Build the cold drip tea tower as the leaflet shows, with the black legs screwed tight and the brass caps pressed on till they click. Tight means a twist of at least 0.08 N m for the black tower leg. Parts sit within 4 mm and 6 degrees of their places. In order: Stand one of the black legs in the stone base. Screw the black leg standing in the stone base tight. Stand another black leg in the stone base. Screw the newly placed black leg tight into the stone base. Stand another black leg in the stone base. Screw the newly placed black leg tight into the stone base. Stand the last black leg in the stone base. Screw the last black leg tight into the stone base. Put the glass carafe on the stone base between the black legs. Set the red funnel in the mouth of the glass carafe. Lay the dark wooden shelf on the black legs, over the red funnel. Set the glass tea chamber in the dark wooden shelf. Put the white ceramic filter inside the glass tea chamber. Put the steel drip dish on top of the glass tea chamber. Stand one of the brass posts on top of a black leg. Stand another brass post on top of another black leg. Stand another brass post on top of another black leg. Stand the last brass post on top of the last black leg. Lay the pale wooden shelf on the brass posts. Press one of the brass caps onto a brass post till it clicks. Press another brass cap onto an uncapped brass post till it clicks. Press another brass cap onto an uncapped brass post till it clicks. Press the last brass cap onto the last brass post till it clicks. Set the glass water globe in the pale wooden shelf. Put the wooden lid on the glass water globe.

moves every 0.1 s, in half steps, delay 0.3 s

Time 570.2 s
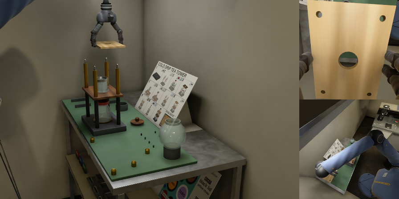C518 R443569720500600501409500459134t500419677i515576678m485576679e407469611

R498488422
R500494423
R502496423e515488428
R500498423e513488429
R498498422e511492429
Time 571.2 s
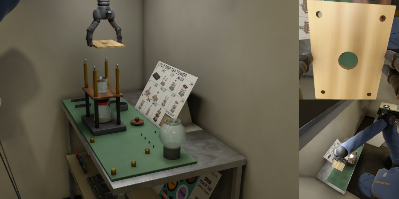C518 R444564677499600500409500458134t500419677i515576678m485576679e415461568

R500496425e497496430
R500496425e497498430
R500496425e496500432
R499498429498498500500e496502434
R500498435e495504440
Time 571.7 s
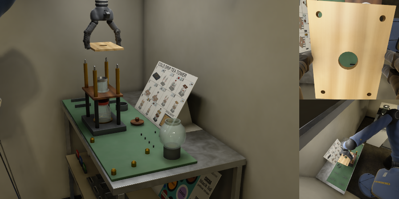C518 R445564656499600500409500458134t500420677i515576678m485576679e414460547

R499498441e494504446
R499504451e498506455
R497514459e503510462
R499524473e509514473
R499528486e513518484
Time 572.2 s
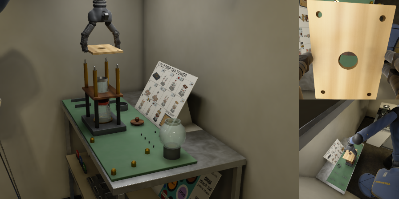C518 R445564637500600500410500457134t500420677i515576678m485576679e413460531

R499524496e514516492
R496518499e511512496
R496512501e509508498
R496508501
hold
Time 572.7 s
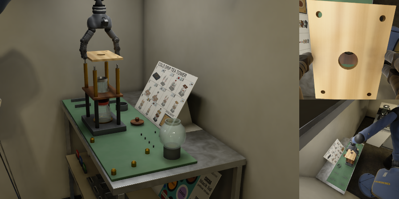C518 R446571631499600500410499457134t500420677i515576678m485576679e415463527

R498498502
hold
hold
hold
hold
R497496504
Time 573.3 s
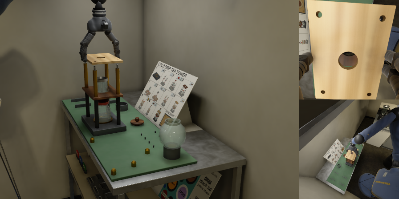C518 R446573631499600500410499457134t500420677i515576678m485576679e416464527

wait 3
R496498501
R494500501500502498500
R494502501
R494502501
R496502501
R498502502
R498502502
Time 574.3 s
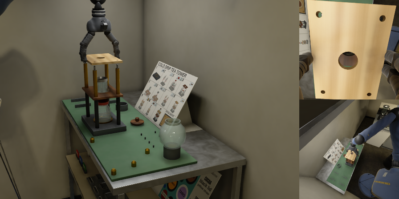C518 R445574631500600500409500458134t500420677i515576678m485576679e416464527

hold
R496500501
R498500502
R498500502
R498500502
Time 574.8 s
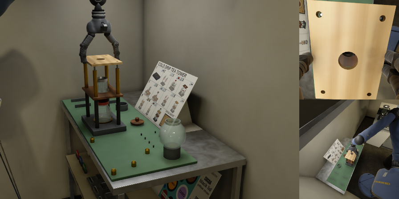C518 R445575631500600500409500458134t500420677i515576678m485576679e417465527

R496500501
R496500501
R497500504
R497500504
hold
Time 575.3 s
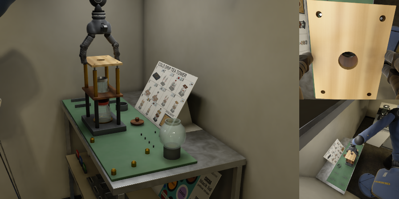C518 R445576631500600500409500458134t500420678i515576678m485576679e417466527

R496500501
R498502502
R498502502
R498502502
R498502502
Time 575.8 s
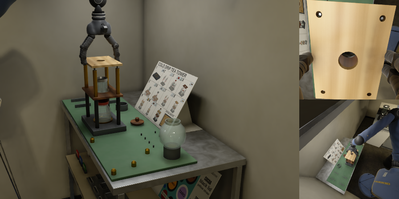C518 R445577631500600500409500458134t500420678i515576678m485576679e418466527

R498504502
R496504501
R496504501
R498502502
R498500502
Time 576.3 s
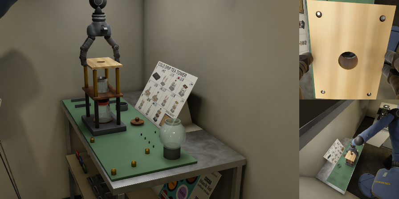C518 R445579631500600500409500458134t500420677i515576678m485576679e419467527

R498500502
hold
R498500502
R497500504
R495500503
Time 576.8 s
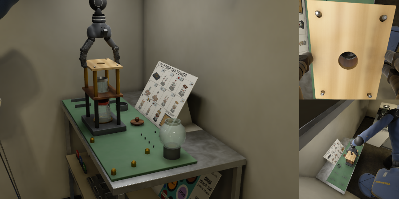C518 R445580631500600500409500458134t500420678i515576678m485576679e419468527

R496502501
hold
R498496502
hold
hold
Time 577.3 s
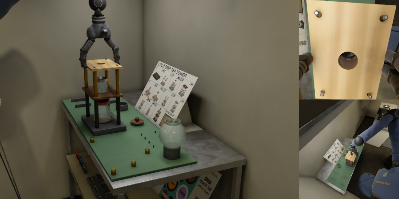C518 R445580631500600500409500458134t500419677i515576678m485576679e419468527

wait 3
R498498502t500517503i500487502m500489502
Rt500506501i500496501m500496501
Rt500499500i500501500m500501500
Rt500498500i500502500m500502500
Rt500497500i500503500m500503500
Rt500497500i500504500m500504500
Rt500494500i500510500m500509500
Rt500494500m500508500
Rt500496500
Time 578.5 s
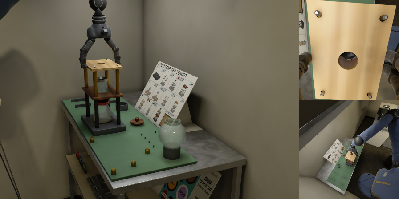C518 R445580631500600500409500458142t500415677i515580678m485580678e419468527

Rt500499500
hold
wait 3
R498490502
R496482501
R496470501
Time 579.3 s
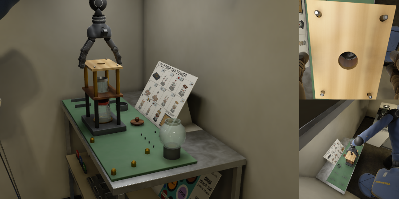C518 R445580631500600500409500458152t500410677i515589678m485588678e419468527

R496460501
R497448495
R497442485t500504500i500496500m500496500
R495452462500498500500t500505500i500495500e472482464
R491470439500494502500t500508500i500492500m500492500e472490444
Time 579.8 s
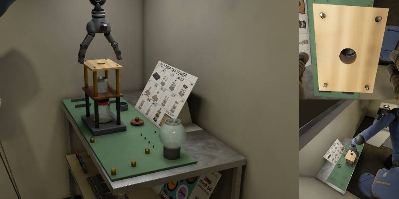C518 R445572631500600500409500458152t500410677i515589678m485588678e416464526

R487486424498490502500t500511500i500489500m500489500
R488494421498488502500t500510500i500489500m500489500
R488498423498488502500t500508499i500489499m500490499
R488498423497486504500t500505499i500489499m500490499e475508436
R488498423497486504500t500505500i500488500m500489500e471506438
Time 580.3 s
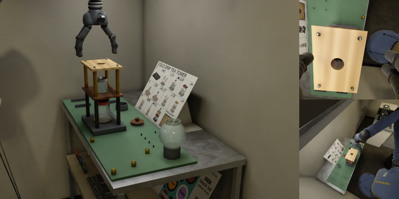C518 R443565614499600500412500452129t500423677i515575678m485575679e408462511

R488496421498486502500t500507500i500487500m500488500
R488498421496486501500t500508500i500487500m500488500
R490504423495488503500t500509500i500488500m500488500
R490524435497488504500t500509500i500488500m500488500
R491546448498490502500t500509500i500488500m500488500e497528459
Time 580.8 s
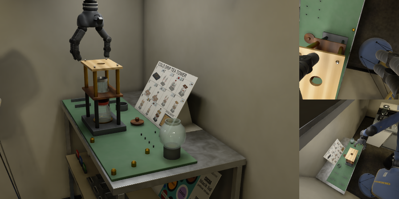C518 R441565592498600499419497441102t500433677i515557678m485558678e400465492

R495566471t500509500i500488500m500488500e513530476
R496574491498498500500t500509500i500488500m500488500e528536491
R498580502t500510500i500488500m500488500e536540494
R498578502t500512500i500488500m500488500e534540494
R496578499t500512500i500490500m500489500e533540496
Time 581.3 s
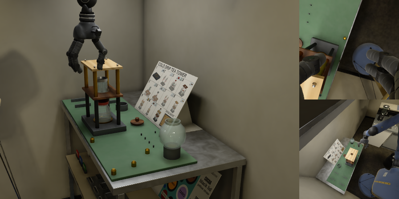C518 R440579580496600497424495435071t500446677i515539678m485540678e402473483

R496578499t500512500i500495500m500495500e533540496
R498578502t500512500i500497500m500496500e535542498
R497578504t500512500e535544500
R497578504t500502499i500497499m500496499e534544502
R497578504t500507498i500493498m500492498e536544505
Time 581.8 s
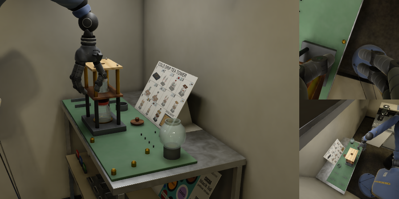C518 R440601580496600497424495435041t500464677i515527678m485528678e411482484

R497578506t500502500i500499500m500499500e537544507
R499578508t500510498i500496499m500495499e542564504
R500574512t500500501i500504501m500504501e545578498
R500570512t500500501i500503501
R500560512
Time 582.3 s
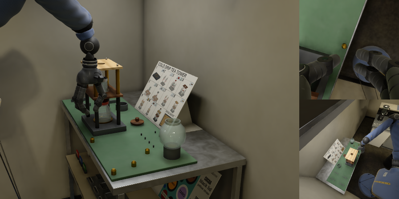C518 R440624581496600497424495435027t500473676i515523677m485522677e422494487

R498548512
R498538510
R499532508
R499522506
R499512504
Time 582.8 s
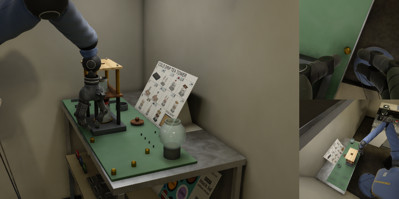C518 R441640584496600497424495435030t500473677i515525678m485525678e430506491

R500504502
hold
hold
hold
R498500502
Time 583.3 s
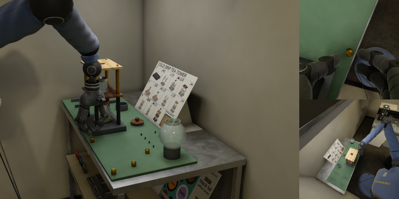C518 R441644584496600497424495435030t500473677i515525678m485525678e432509492

R498504502
R496508501e507520495
R496508501e507526493
R498508502e505524495
R498508502e505522495
R498510502e505522495
R498510502e505522497
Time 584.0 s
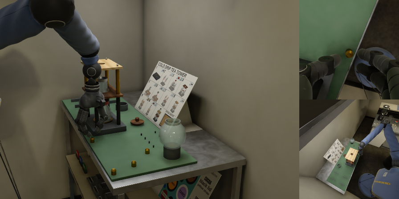C518 R441646584496600497424495435030t500473677i515525678m485525678e434512491

R498508502e505518497
R498508502e504514499
R498508502e504512501
R498510502e502512500
R498508502500500500500e502512500
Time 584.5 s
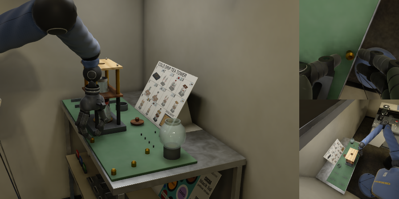C518 R441649585496600497424495435030t500473677i515525678m485525678e435516491

R498508502
R498508502
hold
hold
R498498502
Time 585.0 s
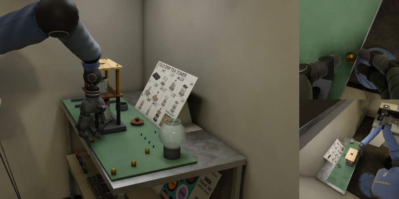C518 R441652585496600497424495435030t500473677i515525678m485525678e436518492

hold
Rt500502500i500499500m500499500
Rt500505500i500495500m500495500
Rt500505500
Rt500505500i500495500m500495500
Rt500505500i500495500m500495500
Rt500505500i500495500m500495500
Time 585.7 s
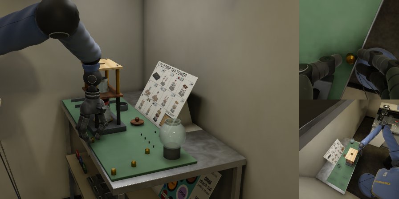C518 R441653585496600497424495435022t500477677i515522678m485522678e436518492

Rt500505500i500495500m500495500
Rt500505500i500495500m500495500
Rt500501500i500495500m500495500
Ri500501500m500495500
Rt500503499i500498499m500499500
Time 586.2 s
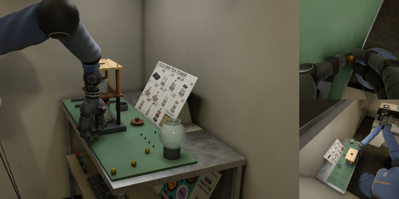C518 R441653585496600497424495435010t500483677i515516678m485515678e436518492

Rt500510496i500494497m500496498
Rt500515494i500489496m500492496
hold
Rt500511495m500491496
hold
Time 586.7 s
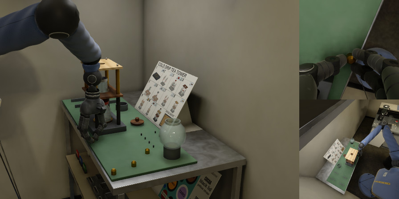C518 R441653585496600497424495435006t500486676i515515678m485513678e436518492

hold
R498490502m500492497
R498482502
R498472500
R498462498
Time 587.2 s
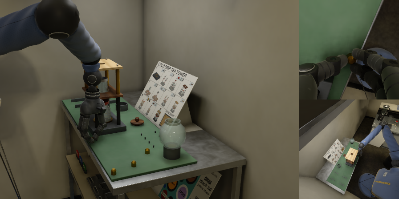C518 R441652585496600497424495435005t500486676i515514678m485512677e436518492

R497450495
R496442491e477470482
R496430487e471462478
R496420487t500512495i500489496e466462473
R496412489e464462475
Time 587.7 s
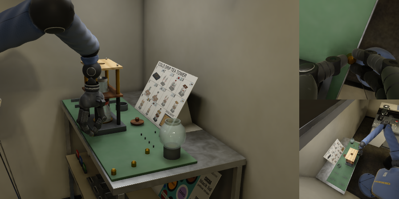C518 R440642583496600497424495435005t500486676i515514678m485512677e432512488

R495408493498498502500t500513494i500488495m500490496e465460479
R497404495t500515494i500487495m500489496e468458486
R498404500t500516493i500486494m500488495e470458488
R498404502e469458490
R498404502t500515493e469458492
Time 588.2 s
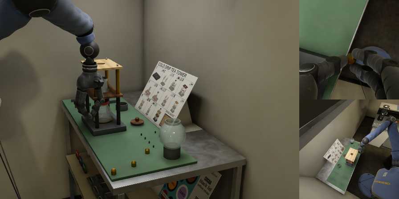C518 R440619580496600497424495435004t500486676i515514678m485512677e422500482

R497404504e468460496
R499406504e470460498
R499408504e472462499
R499406504500502500500e471460501
R497406504500506500500e471462503
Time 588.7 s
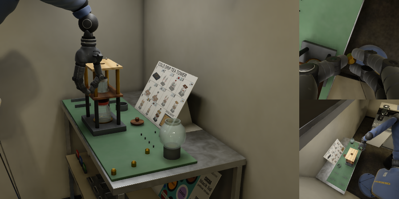C518 R440593580496600497424495435004t500487676i515514678m485512677e413488481

R497406506498510502500e470456511
R500412522498516502500e459428533
R504424543498520500500e447404555
R504452564498520500500t500513494i500488495m500491496e458410574
R506478576500520500500t500510496i500490496m500493497e488444575
